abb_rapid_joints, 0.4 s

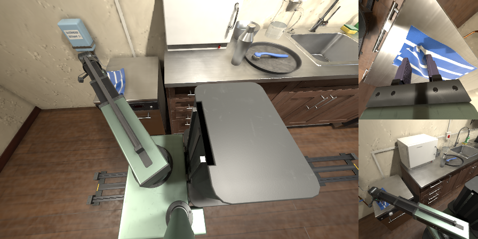R joints 57 143 143 0 -90 -108, 425 -575 803, -1 0 -100, 78 -62 0, 36. Torso joints 516. Base. Camera -50 102 1381, -3 -52 -85, -100 7 0
MoveAbsJ [56.8,143.1,143.1,-0.4,-90.0,-108.2], vmax, fine, tool0;
g_MoveTo 35.5;
Set_torso [515.5];
Set_base [0.0,0.0,0.0];

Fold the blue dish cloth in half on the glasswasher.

MoveAbsJ [56.9,145.5,145.5,-0.4,-90.1,-107.0], vmax, fine, tool0;
Set_base [-0.2,0.0,0.0];
